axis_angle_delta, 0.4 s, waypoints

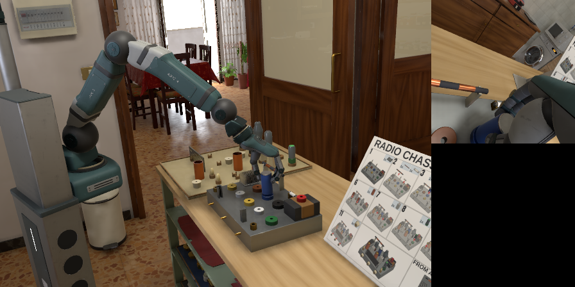R 376 -526 937, 0 0 -100, 49 -87 0, 24, tips 15 27 124, 21 65 125, 4 66 125. Base. Camera -461 -1239 1422, 64 70 -32, 72 -69 -8

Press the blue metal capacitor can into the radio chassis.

position: 0.0 0.0 -0.5; rotation: -0.28 0.76 -0.59 0.1; gripper: 0.9; thumb: 0.2 2.2 -0.7; index: -0.1 -1.5 -0.5; middle: 0.0 -0.9 -0.3
base: 0.0 0.0 0.0
